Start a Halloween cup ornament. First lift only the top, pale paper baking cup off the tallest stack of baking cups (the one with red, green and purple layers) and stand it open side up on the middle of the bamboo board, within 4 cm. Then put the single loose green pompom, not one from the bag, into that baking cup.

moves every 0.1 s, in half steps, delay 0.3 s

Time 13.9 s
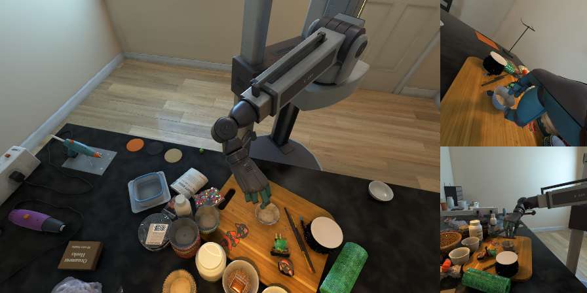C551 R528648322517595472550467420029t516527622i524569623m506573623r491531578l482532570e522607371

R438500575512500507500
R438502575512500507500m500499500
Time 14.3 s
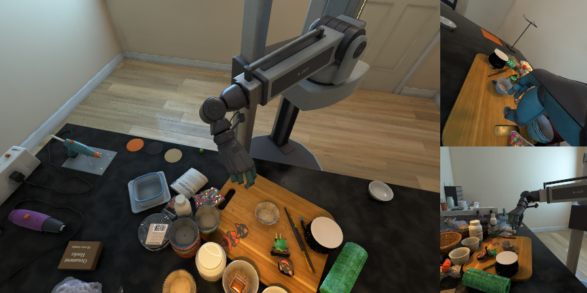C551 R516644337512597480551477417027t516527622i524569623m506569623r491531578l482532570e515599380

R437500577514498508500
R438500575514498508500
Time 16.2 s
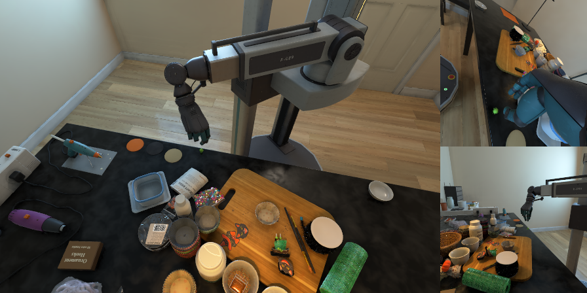C551 R483646379498600503552504415029t515526622i524570623m506569623r491531578l482532570e490593406

R500550504
R501536503
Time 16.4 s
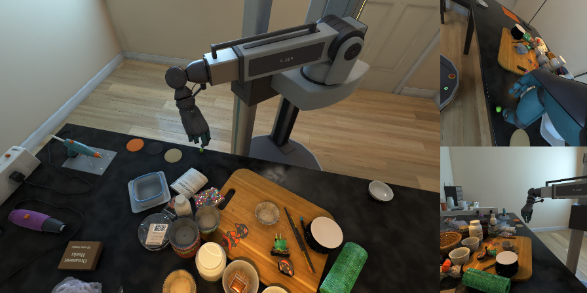C551 R482650380498600503552503415035t515522622i524572623m506573623r491531578l482532570e490597407

R502524501
R503512499
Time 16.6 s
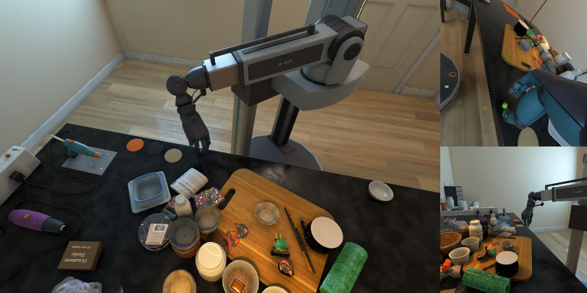C551 R482658381498600503552503415036t515522622i524573623m506573623r491531578l482532570e490603408

hold
hold
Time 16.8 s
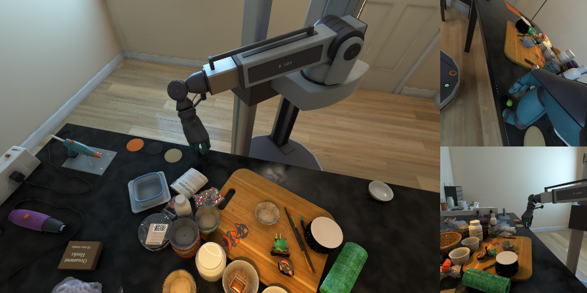C551 R482662382498600503552503415036t515522622i524573623m506573623r491531578l482532570e489607408

hold
hold
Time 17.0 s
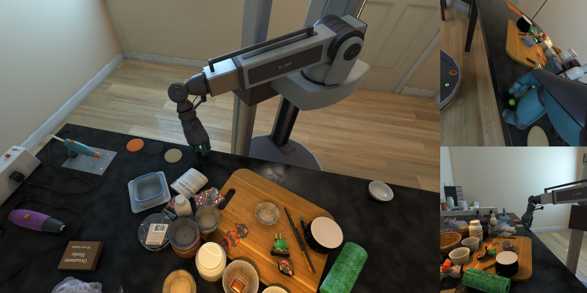C551 R482664382498600503552503415036t515522622i524573623m506573623r491531578l482532570e489608408

Rt500504500i500498500m500496500
Rt500507500i500495500m500493500
Rt500510500i500492500m500490500
Rt500511500i500490500m500492500
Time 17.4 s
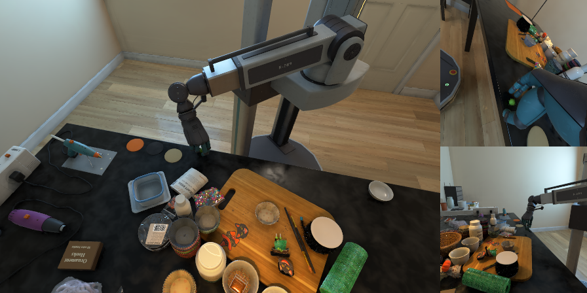C551 R482664382498600503552504415036t515522622i524573623m506573623r491531578l482532570e489608408

Rt500504500i500491500m500494500
Rt500503500i500496500m500496500
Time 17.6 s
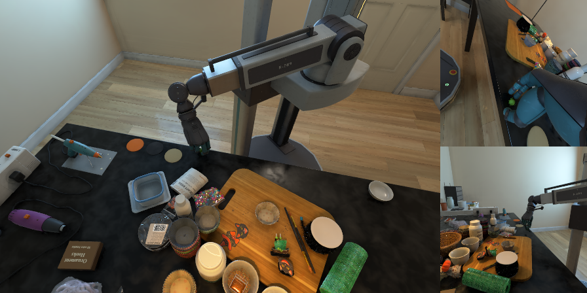C551 R482664382498600503552504415027t515527622i524570623m506568623r491531578l482532570e489608408

Rt500502499i499501500m500498499
Rt501508497i499499500m500496498r500499498l501500499
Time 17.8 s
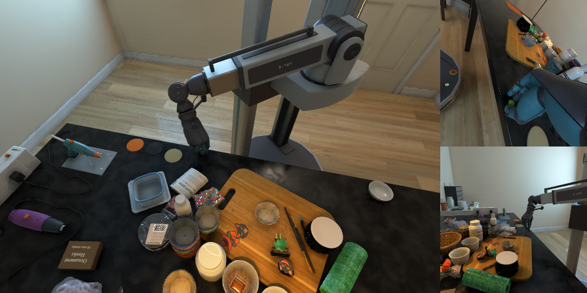C551 R482664382498600503552504415016t515533622i524563623m506563623r491531578l482532570e489608408

Rt502513495i499495499m500493497r500499496l502499496
Rt501514495m499492497
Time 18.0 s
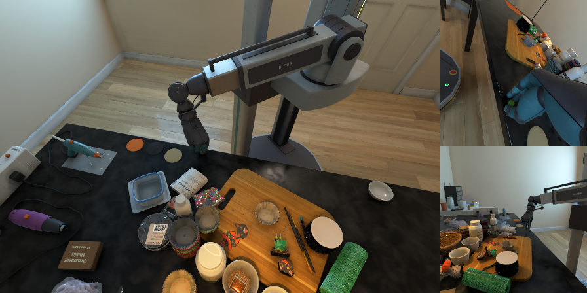C551 R482664382498600503552504415014t515532622i524561623m506562624r491531578l482532570e489608408

R501492498i499495499m499490496r500499496l502499496
R501480498t500512496m499489496r500499496l501499496
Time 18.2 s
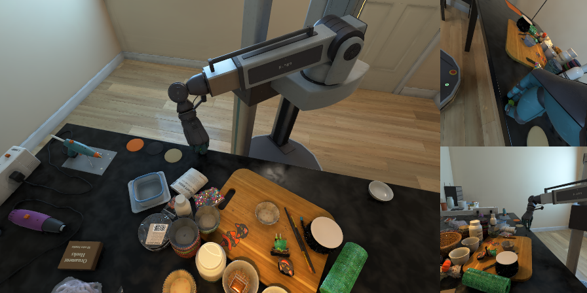C551 R482664382498600503552504415012t515534621i523561623m506562623r491531577l482532569e489608408

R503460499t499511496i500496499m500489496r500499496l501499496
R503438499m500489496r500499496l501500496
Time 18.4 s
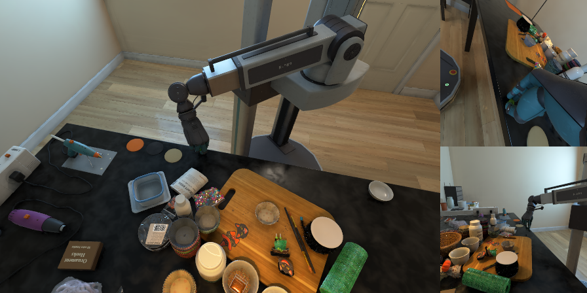C551 R482664382498600503552504415008t516537621i523558622m506562623r491531575l483531566e489608408

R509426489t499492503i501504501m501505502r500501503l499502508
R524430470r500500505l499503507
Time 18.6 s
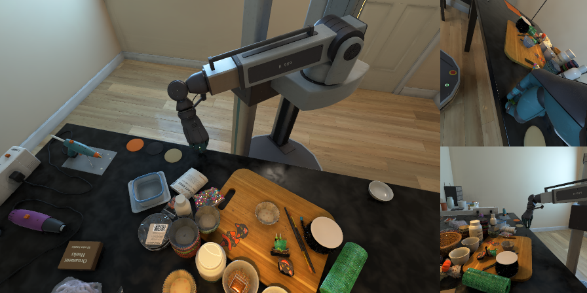C551 R482660382498600503552504415002t516540620i522556622m505558622r491530573l483530564e489606408

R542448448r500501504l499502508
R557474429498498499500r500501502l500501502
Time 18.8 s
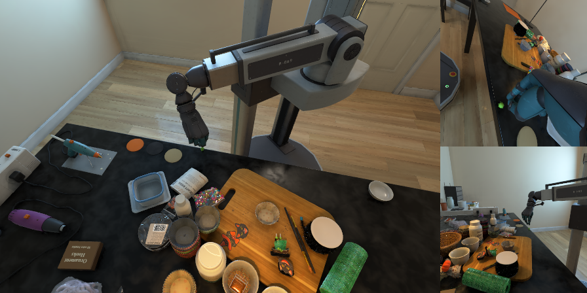C551 R482653382498600503552504415000t516545618i523555621m506553620r492529571l483530562e490601408

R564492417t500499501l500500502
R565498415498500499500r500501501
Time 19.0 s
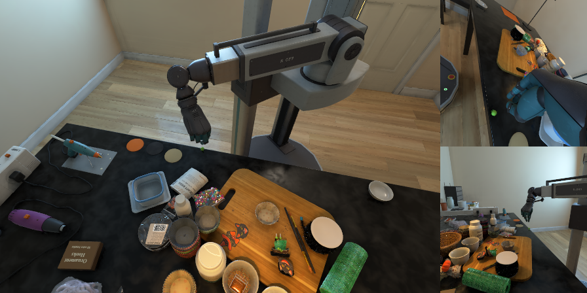C551 R485646377498600503552504415006t515538621i523559622m506558622r492530576l482532568e492594406

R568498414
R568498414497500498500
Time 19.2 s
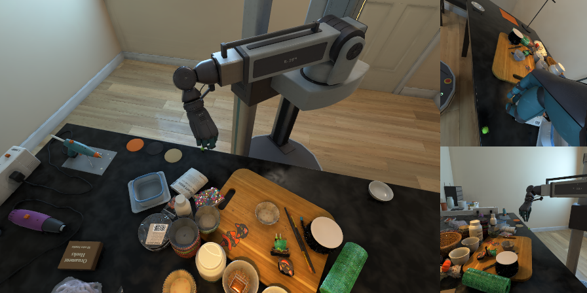C551 R492644369498600503553504415008t515536621i524559622m506559622r492531577l482532569e497591400

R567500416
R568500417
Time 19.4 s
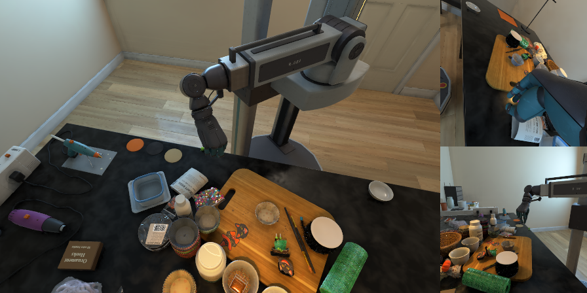C551 R499643360498600503553503415008t515536622i524559622m506559623r492531578l482532570e503591392

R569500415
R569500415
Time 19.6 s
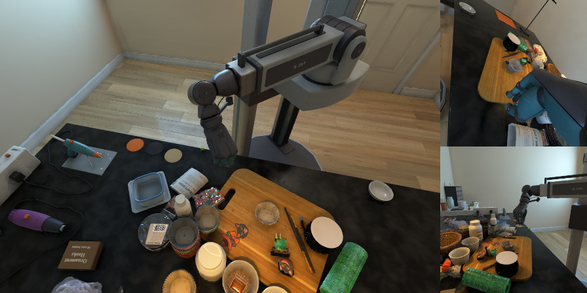C551 R506643350499600502553503415008t515536622i524559622m506559623r492532578l482532570e509591385

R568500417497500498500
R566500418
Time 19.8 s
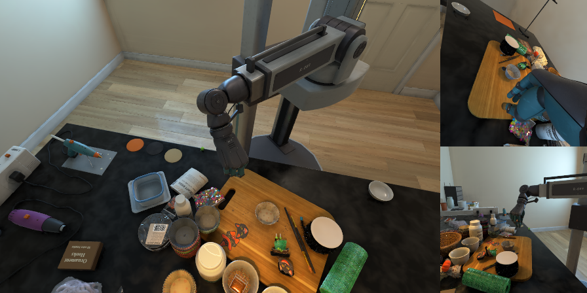C551 R514643341499600502553503415008t515536622i524559622m506559623r492532578l482532570e515591378

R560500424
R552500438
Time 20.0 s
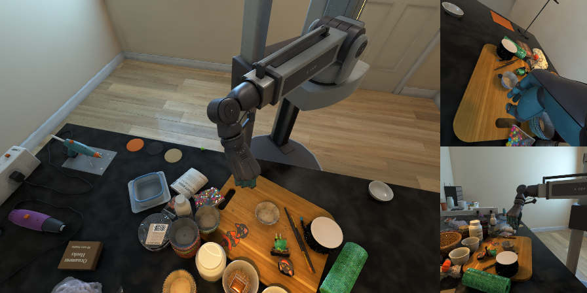C551 R521643332499600502553502415008t515536622i524559622m506559623r492532578l482532570e521591370

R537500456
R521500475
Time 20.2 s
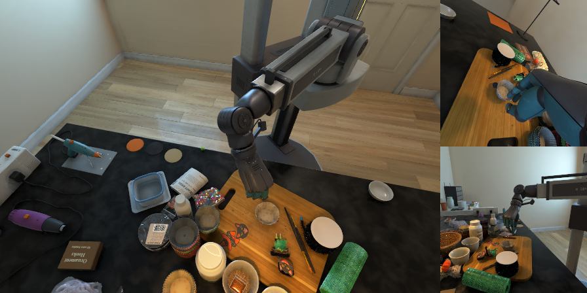C551 R528643323499600502553502415008t515536622i524559622m506559623r492532578l482532570e527591363

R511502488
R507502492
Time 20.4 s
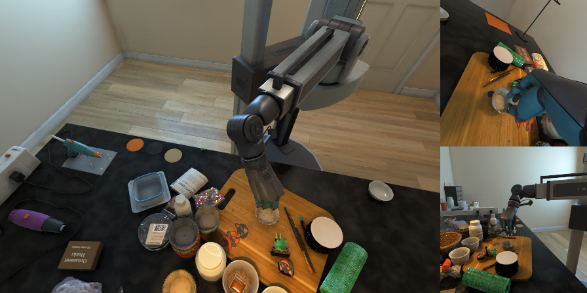C551 R533643317499600501553501415008t515536622i524559622m506559623r492532578l482532570e531591358

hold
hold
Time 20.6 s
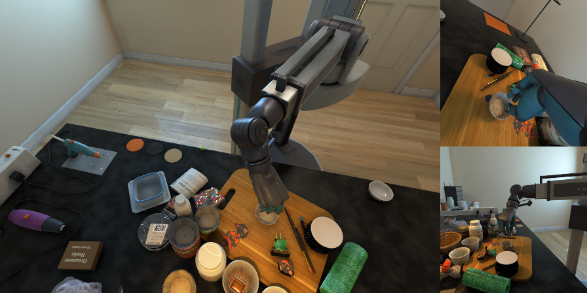C551 R535643315499600501553501415008t515536622i524559622m506559623r492532578l482532570e533591355

hold
R492500507500502500500t500496500i500503501m500503501
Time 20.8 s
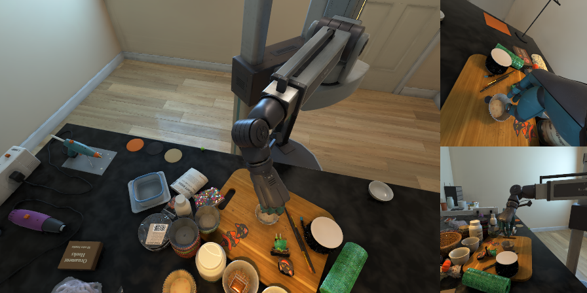C551 R535643314500600501553501415008t515536622i524559622m506559623r492532578l482532570e533592355

R480500519500504500500t500493500i500507501m500507501
R463500536500508500500t500490500i500510501m500510500
R445502552500512500500t500489500i500511500m500511500
